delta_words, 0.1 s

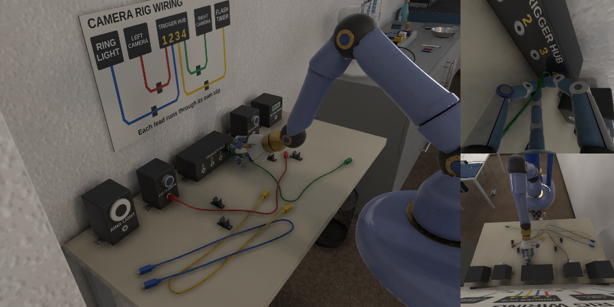R -7 648 1001, -65 57 50, 30 -41 86, 6, tips 0 -7 145, 19 10 145, -5 1 145. Base. Camera 1456, -2 54 84, 100 5 0

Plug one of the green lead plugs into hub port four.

R left 2 down 1 away 1 tipaway 0 open 24t500482502i502502502m484511502 B500500500
